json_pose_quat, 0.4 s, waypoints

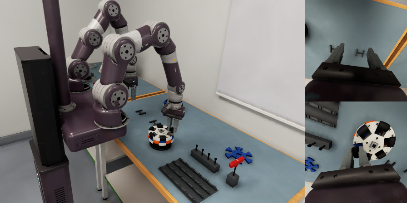R 391 -171 109, -1 -1 -100, -50 87 0, 20. L 357 187 163, -1 0 -100, 1 100 0, 70. Base. Camera -245 -859 669, 54 73 -41, 81 -58 4
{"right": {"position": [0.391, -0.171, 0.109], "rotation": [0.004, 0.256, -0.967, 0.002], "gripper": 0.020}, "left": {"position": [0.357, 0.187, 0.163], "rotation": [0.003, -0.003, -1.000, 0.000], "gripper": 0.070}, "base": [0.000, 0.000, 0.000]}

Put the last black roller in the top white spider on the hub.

{"right": {"position": [0.391, -0.170, 0.104], "rotation": [0.003, 0.259, -0.966, 0.001], "gripper": 0.000}, "left": {"position": [0.356, 0.187, 0.163]}}
